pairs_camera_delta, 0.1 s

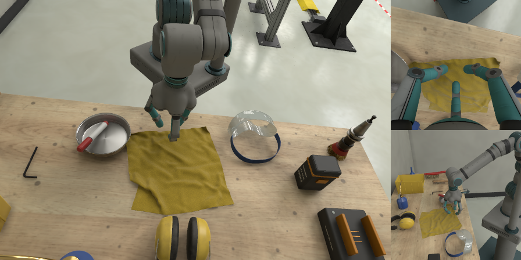R -75 -11 764, -15 61 78, 94 34 -9, 44, tips 0 -32 179, 27 16 179, -27 16 179. Camera 654, 15 -61 -78

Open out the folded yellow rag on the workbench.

position x=+1 y=+25 z=+2 rotation rx=-0.1 ry=+0.0 rz=+0.0 grip=+1 thumb thumb_x=+0 thumb_y=+0 thumb_z=+0 index index_x=+0 index_y=+0 index_z=+0 middle middle_x=-1 middle_y=+1 middle_z=+0
